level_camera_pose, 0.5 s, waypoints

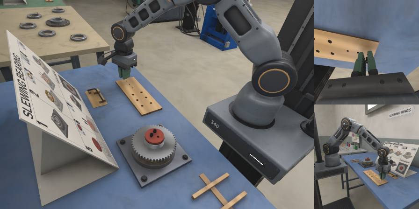R -106 434 719, 0 100 0, -82 0 57, 9. Base. Camera 482, 5 63 77, 100 -8 0
R474608430500600500418500557009 B500500500

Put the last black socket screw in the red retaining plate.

R484594401499600500400499506006
